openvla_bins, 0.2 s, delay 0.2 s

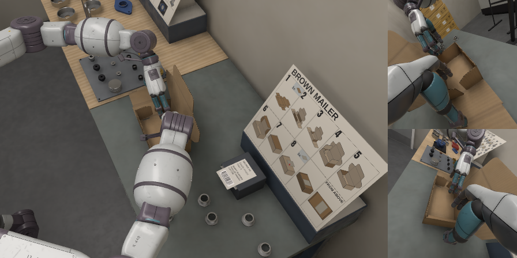R -76 42 1314, 1 61 79, -8 -79 61, 80, tips 21 11 153, 30 110 155, 6 113 154. L -138 -97 1485, 10 63 77, -37 -70 61, 117, tips 25 19 149, 29 -118 155, 6 -119 154. Base. Camera 1201, 0 -59 -81

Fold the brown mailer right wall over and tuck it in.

132 135 139 127 114 107 144 128 130 128 128 126 128 128 126 128 116 109 120 126 112 114 216 127 128 128 128 128 128 128 128 128 128 128 128
